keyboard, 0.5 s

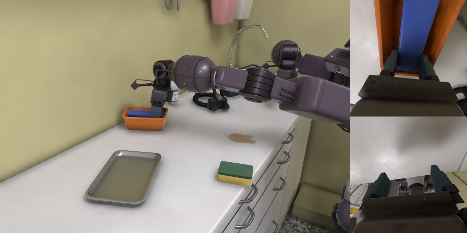R 484 410 1270, 0 100 0, 55 0 83, 94. L -72 436 1079, -20 98 2, 11 0 99, 49. Camera 1358, 0 39 92, 100 0 0

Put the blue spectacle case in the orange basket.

L> f35 s1 z13
